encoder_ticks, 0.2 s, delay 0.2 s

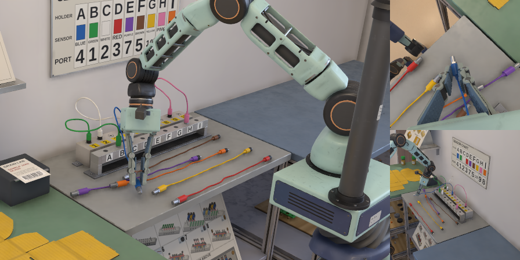R joints -27 50 -15 91 37 60 21, 467 230 57, -31 27 -91, 50 86 9, 14. Torso joints 352. Base. Camera -614 1305 855, 59 -70 -39, -74 -67 9
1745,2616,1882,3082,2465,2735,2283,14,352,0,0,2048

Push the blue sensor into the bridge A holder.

1614,2454,1816,3239,2371,2502,2284,0,352,0,0,2048
